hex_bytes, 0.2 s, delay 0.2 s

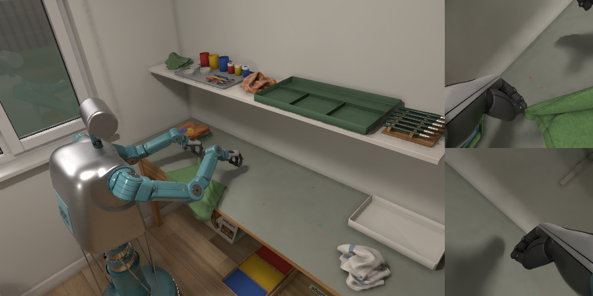R -8 992 1415, 20 97 15, 77 -25 59, 0, tips 12 51 120, 21 47 122, 3 54 124. L -244 1023 1597, 7 100 4, -79 8 -61, 0, tips 13 -49 121, 22 -50 123, 5 -56 124. Base. Camera 1875, -5 52 85, 100 9 0

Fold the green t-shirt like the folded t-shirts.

7A96AE7A388F8077FFDF67FB7E580280481180680C81D800800800800800800800FFF800800800800800800800800800800800800
